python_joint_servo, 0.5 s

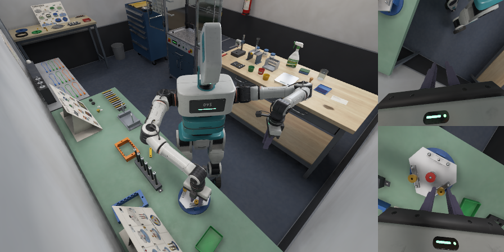R joints 96 16 -107 67 -79 78 -93, 560 -99 931, 0 0 -100, 61 79 0, 34. L joints 131 66 -108 119 -66 100 128, 355 294 1112, 0 0 -100, -97 26 0, 28. Torso joints 398. Base. Camera 997 -174 1935, -70 6 -71, 8 100 0
right.servo_j([1.668, 0.281, -1.861, 1.173, -1.383, 1.367, -1.628])
right.gripper.move(0.034)
left.servo_j([2.291, 1.154, -1.883, 2.083, -1.155, 1.740, 2.229])
left.gripper.move(0.028)
torso.move(0.398)
base.move(0.000, 0.000, 0.000)

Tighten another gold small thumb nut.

right.servo_j([1.638, 0.285, -1.817, 1.167, -1.420, 1.393, -2.687])
right.gripper.move(0.000)
left.servo_j([2.287, 1.156, -1.885, 2.087, -1.159, 1.735, 2.230])
torso.move(0.401)
